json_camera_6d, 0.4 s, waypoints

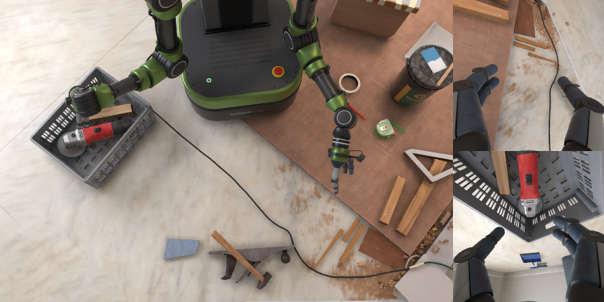R -549 -137 1465, -35 36 86, 35 91 -23, 79, tips 0 -49 145, 12 48 147, -12 48 146. L 428 107 1461, 23 80 55, -56 57 -60, 98, tips 0 58 146, 12 -57 147, -12 -57 147. Camera 1648, 1 -28 -96
{"right": {"position": [-0.549, -0.137, 1.465], "rotation": [0.866, -0.224, 0.447, 0.353, 0.907, -0.229], "gripper": 0.079, "thumb": [0.000, -0.049, 0.145], "index": [0.012, 0.048, 0.147], "middle": [-0.012, 0.048, 0.146]}, "left": {"position": [0.428, 0.107, 1.461], "rotation": [0.798, 0.172, -0.578, -0.558, 0.574, -0.600], "gripper": 0.098, "thumb": [0.000, 0.058, 0.146], "index": [0.012, -0.057, 0.147], "middle": [-0.012, -0.057, 0.147]}}

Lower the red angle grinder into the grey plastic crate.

{"right": {"position": [-0.549, -0.137, 1.465], "rotation": [0.866, -0.224, 0.448, 0.353, 0.907, -0.229], "gripper": 0.080, "thumb": [0.000, -0.049, 0.145], "index": [0.012, 0.048, 0.147], "middle": [-0.012, 0.048, 0.146]}, "left": {"position": [0.429, 0.108, 1.530], "rotation": [0.619, 0.399, -0.677, -0.702, 0.668, -0.248], "gripper": 0.098, "thumb": [0.000, 0.058, 0.146], "index": [0.012, -0.058, 0.147], "middle": [-0.012, -0.057, 0.147]}}
